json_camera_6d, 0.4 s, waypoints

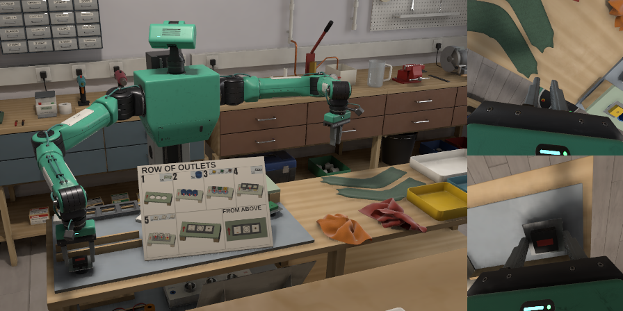R -467 317 1541, 0 92 39, -95 12 -28, 64. L 404 -56 2016, 0 92 38, -75 25 -61, 20. Base. Camera 942, 0 -92 -39
{"right": {"position": [-0.467, 0.317, 1.541], "rotation": [0.308, 0.375, -0.874, -0.951, 0.118, -0.284], "gripper": 0.064}, "left": {"position": [0.404, -0.056, 2.016], "rotation": [0.658, 0.291, -0.695, -0.753, 0.248, -0.609], "gripper": 0.020}, "base": [0.000, 0.000, 0.000]}

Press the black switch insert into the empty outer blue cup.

{"right": {"position": [-0.467, 0.316, 1.541], "rotation": [0.308, 0.369, -0.877, -0.951, 0.117, -0.285], "gripper": 0.032}, "left": {"position": [0.404, -0.056, 2.016], "rotation": [0.658, 0.291, -0.695, -0.753, 0.247, -0.610], "gripper": 0.020}, "base": [0.000, 0.000, 0.000]}
